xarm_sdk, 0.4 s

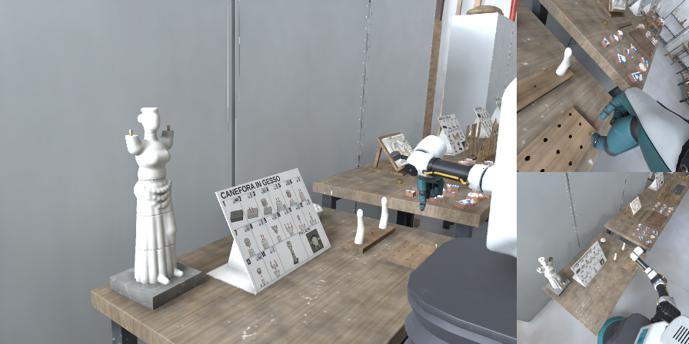R 394 -713 178, -2 2 -100, 21 -98 -3, 15, tips 15 26 124, 15 69 126, 7 44 74, -10 40 66, -21 39 60. Base. Camera -23 653 585, 62 -75 -22, -77 -64 1
arm.set_servo_cartesian([393.6, -712.7, 177.9, -178.5, 0.7, 12.3])
arm.set_gripper_position(135)
arm.move_thumb(14.9, 26.0, 124.4)
arm.move_index(14.9, 68.8, 125.8)
arm.move_middle(6.6, 43.5, 74.1)
arm.move_ring(-9.8, 40.5, 66.1)
arm.move_little(-20.9, 38.6, 59.7)
base.move(0.0, 0.0, 0.0)

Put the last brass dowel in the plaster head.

arm.set_servo_cartesian([354.2, -749.7, 81.5, -179.4, 0.0, 14.9])
arm.set_gripper_position(43)
arm.move_thumb(15.5, 30.6, 123.2)
arm.move_index(15.9, 61.3, 123.8)
arm.move_middle(6.6, 43.5, 73.7)
arm.move_ring(-9.8, 40.5, 65.1)
arm.move_little(-20.8, 39.1, 58.7)
base.move(0.0, -0.1, 0.0)
